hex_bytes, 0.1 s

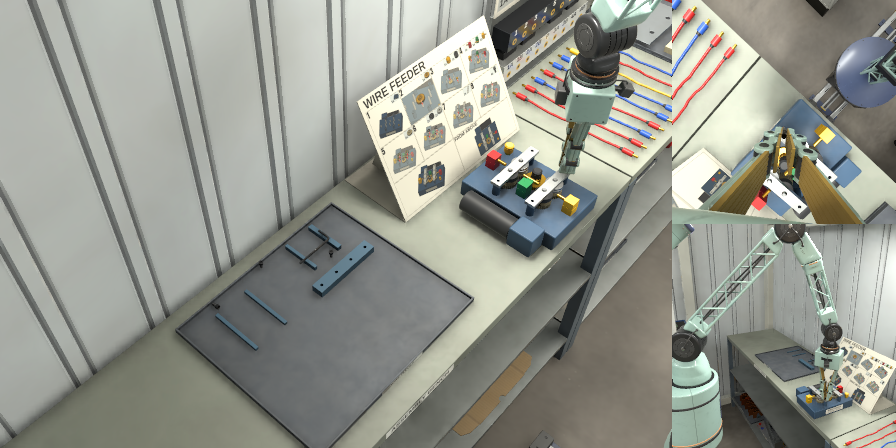R 477 1210 1210, 0 100 0, -15 0 -99, 8. Base. Camera 2099, -2 76 65, 100 3 0

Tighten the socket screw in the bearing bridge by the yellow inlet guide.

8008008008018029F0FFF800800800
